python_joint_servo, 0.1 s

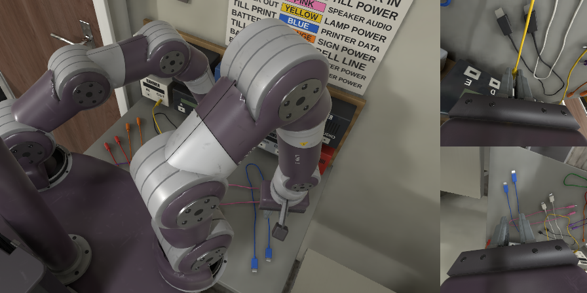R joints 31 -6 38 131 29 14 -83, 270 -284 209, 13 6 -99, -43 91 0, 24. L joints -31 58 16 82 -57 24 118, 508 10 58, 32 21 -93, -56 83 -1, 11. Torso joints 781. Base. Camera -130 -312 896, 57 26 -78, 48 -87 6
right.servo_j([0.538, -0.113, 0.662, 2.290, 0.498, 0.251, -1.457])
right.gripper.move(0.024)
left.servo_j([-0.536, 1.006, 0.283, 1.440, -0.999, 0.414, 2.058])
left.gripper.move(0.011)
torso.move(0.781)
base.move(0.000, 0.000, 0.000)

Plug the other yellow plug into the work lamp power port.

right.servo_j([0.536, -0.114, 0.661, 2.292, 0.498, 0.249, -1.454])
left.servo_j([-0.453, 0.835, 0.352, 1.570, -1.128, 0.350, 2.046])
left.gripper.move(0.000)
